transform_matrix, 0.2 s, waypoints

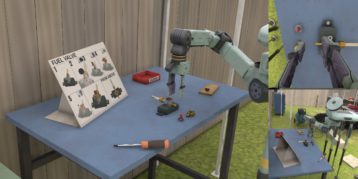R 507 260 113, 0 0 -100, 99 13 0, 37. Base. Camera -384 1311 631, 70 -63 -35, -66 -75 3
matrix: -0.133 0.991 -0.001 0.507 0.991 0.133 0.000 0.260 0.000 -0.001 -1.000 0.113; gripper: 0.037
base: 0.000 0.000 0.000

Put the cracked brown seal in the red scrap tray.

matrix: -0.132 0.991 -0.001 0.533 0.991 0.132 0.001 0.253 0.002 -0.001 -1.000 0.109; gripper: 0.040
